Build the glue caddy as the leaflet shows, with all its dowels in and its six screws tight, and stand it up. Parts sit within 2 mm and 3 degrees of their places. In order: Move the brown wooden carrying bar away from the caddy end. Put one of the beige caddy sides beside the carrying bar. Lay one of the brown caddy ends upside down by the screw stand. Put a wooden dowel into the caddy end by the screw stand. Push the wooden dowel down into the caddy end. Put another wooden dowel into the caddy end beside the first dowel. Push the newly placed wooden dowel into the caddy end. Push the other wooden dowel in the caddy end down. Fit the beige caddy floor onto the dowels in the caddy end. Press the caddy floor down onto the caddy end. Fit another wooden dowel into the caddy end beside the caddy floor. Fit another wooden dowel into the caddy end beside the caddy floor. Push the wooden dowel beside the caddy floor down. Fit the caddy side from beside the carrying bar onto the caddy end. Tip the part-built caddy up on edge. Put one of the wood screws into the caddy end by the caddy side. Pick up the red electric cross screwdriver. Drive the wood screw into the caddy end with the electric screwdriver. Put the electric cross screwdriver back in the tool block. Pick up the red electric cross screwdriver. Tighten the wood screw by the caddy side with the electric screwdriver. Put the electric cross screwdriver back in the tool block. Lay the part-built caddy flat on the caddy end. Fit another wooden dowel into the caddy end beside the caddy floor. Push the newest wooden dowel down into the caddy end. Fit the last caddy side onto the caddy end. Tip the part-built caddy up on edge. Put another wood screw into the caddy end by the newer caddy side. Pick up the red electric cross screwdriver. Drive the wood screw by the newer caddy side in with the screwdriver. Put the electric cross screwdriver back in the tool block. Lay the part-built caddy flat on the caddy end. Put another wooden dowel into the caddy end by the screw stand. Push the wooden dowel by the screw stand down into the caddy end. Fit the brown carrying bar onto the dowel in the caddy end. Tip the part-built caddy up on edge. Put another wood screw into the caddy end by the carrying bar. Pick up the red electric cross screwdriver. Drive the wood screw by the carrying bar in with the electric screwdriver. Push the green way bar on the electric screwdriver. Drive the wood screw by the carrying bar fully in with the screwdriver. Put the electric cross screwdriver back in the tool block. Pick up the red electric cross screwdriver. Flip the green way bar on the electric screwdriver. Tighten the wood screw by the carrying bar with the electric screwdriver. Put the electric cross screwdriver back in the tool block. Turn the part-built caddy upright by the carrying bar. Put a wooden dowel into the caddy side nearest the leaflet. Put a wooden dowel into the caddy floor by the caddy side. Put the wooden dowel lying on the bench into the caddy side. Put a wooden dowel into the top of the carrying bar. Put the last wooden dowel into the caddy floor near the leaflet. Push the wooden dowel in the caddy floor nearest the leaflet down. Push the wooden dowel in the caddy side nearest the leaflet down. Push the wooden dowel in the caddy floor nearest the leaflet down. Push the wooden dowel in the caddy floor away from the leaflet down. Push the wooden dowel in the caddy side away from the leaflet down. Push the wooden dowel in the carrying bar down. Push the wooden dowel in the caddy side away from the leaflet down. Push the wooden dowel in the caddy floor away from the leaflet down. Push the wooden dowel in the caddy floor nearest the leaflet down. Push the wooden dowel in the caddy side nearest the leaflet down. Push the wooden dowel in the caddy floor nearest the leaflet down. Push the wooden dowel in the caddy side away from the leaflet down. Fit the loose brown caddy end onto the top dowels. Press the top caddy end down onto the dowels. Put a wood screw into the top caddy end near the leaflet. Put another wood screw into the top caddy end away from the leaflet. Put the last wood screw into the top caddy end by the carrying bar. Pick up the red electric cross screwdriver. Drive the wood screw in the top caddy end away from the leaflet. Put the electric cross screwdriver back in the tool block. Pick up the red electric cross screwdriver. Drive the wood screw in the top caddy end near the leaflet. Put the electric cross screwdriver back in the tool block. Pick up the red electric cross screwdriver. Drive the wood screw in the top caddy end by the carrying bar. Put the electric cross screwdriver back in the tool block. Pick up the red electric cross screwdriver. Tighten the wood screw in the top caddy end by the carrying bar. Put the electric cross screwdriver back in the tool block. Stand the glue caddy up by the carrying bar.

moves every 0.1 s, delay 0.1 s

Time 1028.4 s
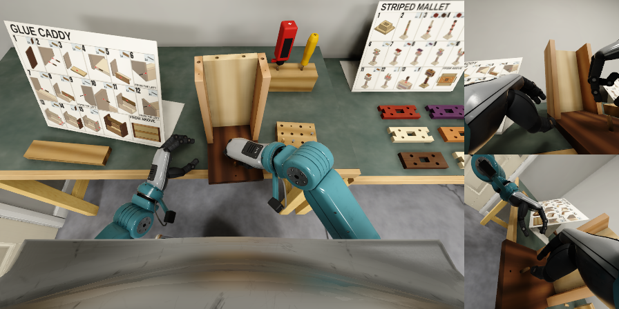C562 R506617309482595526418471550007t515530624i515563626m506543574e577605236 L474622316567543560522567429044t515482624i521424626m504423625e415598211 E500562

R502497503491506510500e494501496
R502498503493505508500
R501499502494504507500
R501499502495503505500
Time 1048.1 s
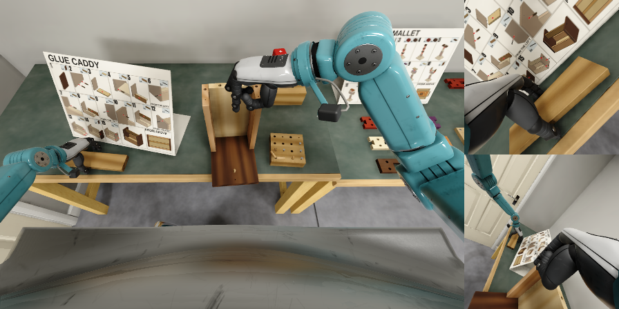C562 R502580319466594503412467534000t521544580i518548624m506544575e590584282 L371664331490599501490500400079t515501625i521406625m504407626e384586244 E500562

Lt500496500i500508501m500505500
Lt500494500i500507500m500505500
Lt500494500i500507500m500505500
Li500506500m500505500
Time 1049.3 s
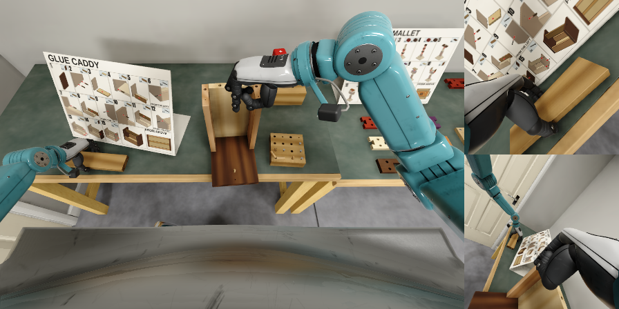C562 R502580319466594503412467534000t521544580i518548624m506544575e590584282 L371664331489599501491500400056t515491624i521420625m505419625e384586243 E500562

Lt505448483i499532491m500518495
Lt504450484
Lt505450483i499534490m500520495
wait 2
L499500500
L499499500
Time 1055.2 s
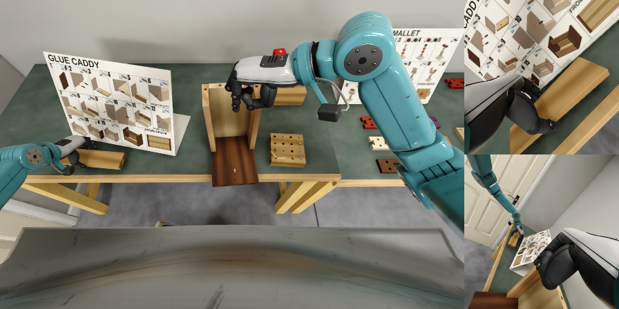C562 R502580319466594503412467534000t521544580i518548624m506544575e590584282 L372658330491600501490500400053t514488624i520420625m505420626e382583241 E500562

L505472496500499491500
L508472496500499490500
L510475497500500490500
L513479497500500490500
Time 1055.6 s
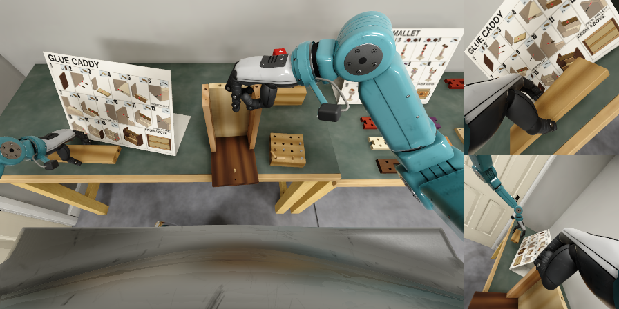C562 R502580319466594503412467534000t521544580i518548624m506544575e590584282 L376646329506600501492502400053t514488624i520420625m505420626e376576237 E500562

L514482498499499489500
L516486498499499488500
L517489499500499488500
L519492498500499488500
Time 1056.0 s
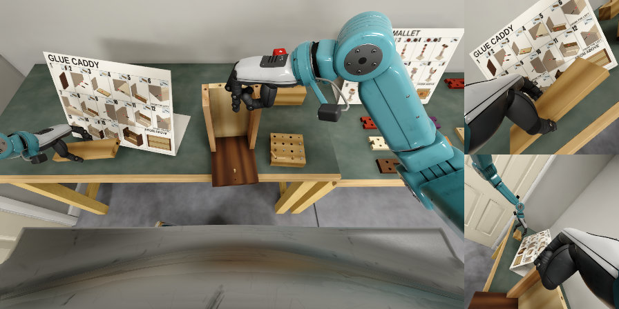C562 R502580319466594503412467534000t521544580i518548624m506544575e590584282 L383640328522597501493502400053t513488624i520420625m505420626e375575235 E500562

L519492498500499489500t506450482
L519493498500499489500
L518493499500499488500
L518494499499499488500
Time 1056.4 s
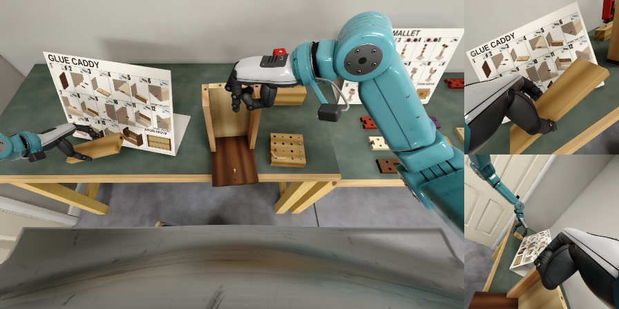C562 R502580319466594503412467534000t521544580i518548624m506544575e590584282 L391637327537593501495503400053t514488624i520420625m505420626e376576234 E500562

L518494499499499489500
L519493499500499489500
L519493499500499488500
L520494499500499488500
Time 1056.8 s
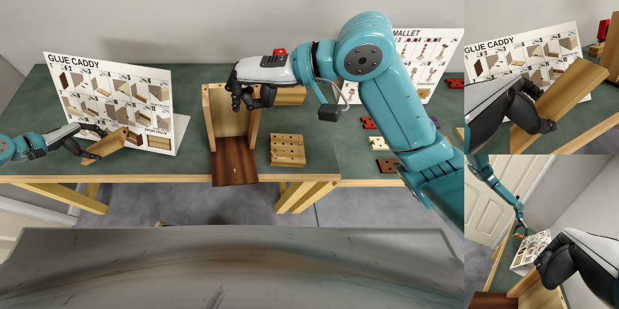C562 R502580319466594503412467534000t521544580i518548624m506544575e590584282 L400633327554584501497503400053t514488624i520420625m505420626e378580232 E500562

L520494498500499488500
L520493497500499488500
L520493496500499489500
L519493496500500489500
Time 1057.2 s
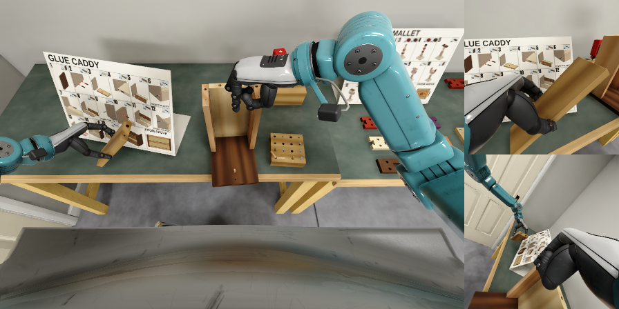C562 R502580319466594503412467534000t521544580i518548624m506544575e590584282 L408631326566575502499504400053t514488624i520420625m505420626e381582231 E500562

L518493497500500489500
L519494498500499488500
L521495499499499488500
L523495499499499489500
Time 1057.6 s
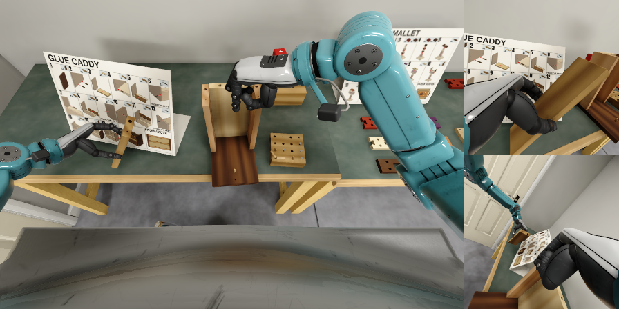C562 R502580319466594503412467534000t521544580i518548624m506544575e590584282 L418628325579561503501503400053t514488624i520420625m505420626e385587229 E500562

L525495498500499489500
L527497496500499490500
L529497495500499490500
L531498495500499491500
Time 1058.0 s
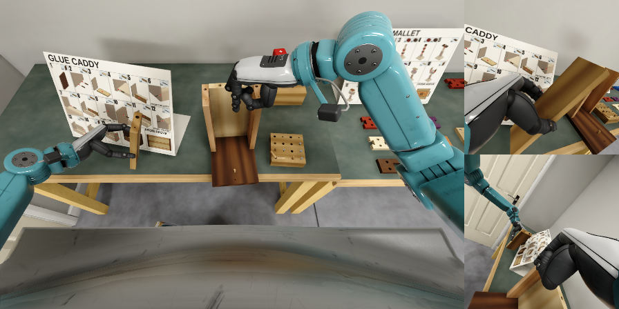C562 R502580319466594503412467534000t521544580i518548624m506544575e590584282 L430625324587548504503503400053t514488624i520420625m505420626e390592227 E500562

L533499495500500491500
L533499496500500491500t507450482e513509497
L532497498500499491500
L531496497500499491500
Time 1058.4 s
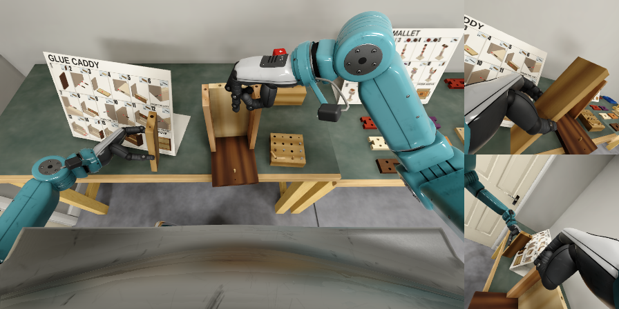C562 R502580319466594503412467534000t521544580i518548624m506544575e590584282 L445624322593536505504502400053t515488624i520420625m504420626e396596225 E500562

L532496496500499491500
L533498495500499491500
L535499495500500491500
L534499495500500490500
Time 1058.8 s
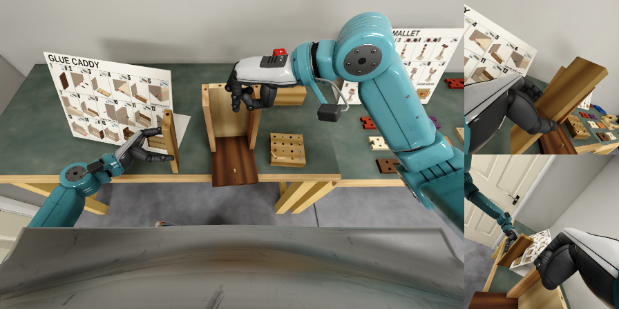C562 R502580319466594503412467534000t521544580i518548624m506544575e590584282 L459623320597523506505501400053t515488624i520420625m504420626e405601223 E500562

L533499495500499491500
L534500495499499493500
L535499495500500494500
L533499495
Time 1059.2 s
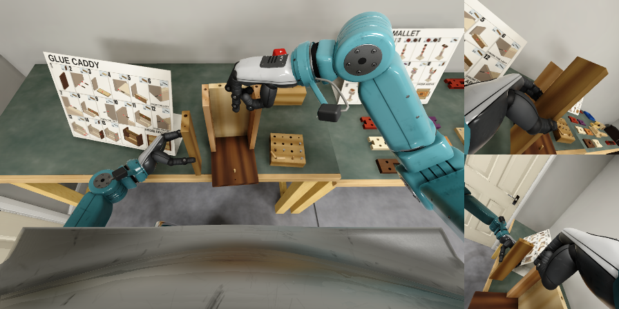C562 R502580319466594503412467534000t521544580i518548624m506544575e590584282 L472623319599513506506500400053t515488624i520420625m504420626e412604222 E500562

L531499494
L532499493
L533500493
L529500495e509503500
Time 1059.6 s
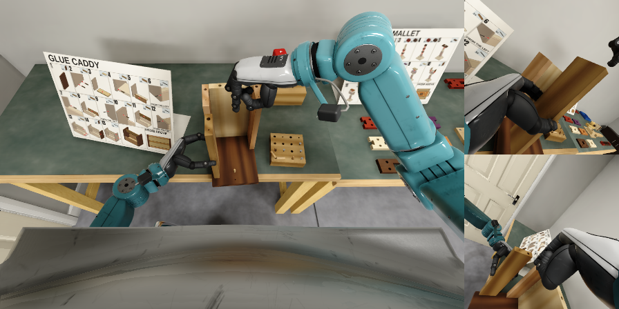C562 R502580319466594503412467534000t521544580i518548624m506544575e590584282 L488622316599511506506501400053t515488624i520420625m504420626e421607221 E500562

L522500497
L515500497
L510500497
L505500498
